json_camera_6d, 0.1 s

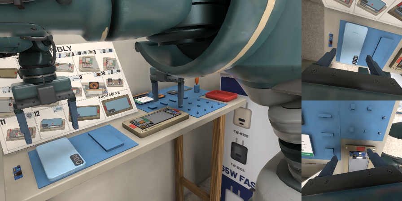R 62 -2 701, 7 95 31, 82 13 -56, 90. L -231 71 460, 6 95 31, 79 -23 56, 92. Base. Camera 271, -6 -95 -31
{"right": {"position": [0.062, -0.002, 0.701], "rotation": [0.575, -0.290, 0.765, 0.815, 0.129, -0.564], "gripper": 0.090}, "left": {"position": [-0.231, 0.071, 0.460], "rotation": [-0.605, -0.215, 0.767, 0.794, -0.232, 0.561], "gripper": 0.092}, "base": [0.000, 0.000, 0.000]}

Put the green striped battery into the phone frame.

{"right": {"position": [0.052, -0.005, 0.715], "rotation": [0.448, -0.307, 0.840, 0.892, 0.084, -0.445], "gripper": 0.090}, "left": {"position": [-0.231, 0.071, 0.460], "rotation": [-0.605, -0.215, 0.767, 0.794, -0.232, 0.561], "gripper": 0.092}, "base": [0.000, 0.000, 0.000]}
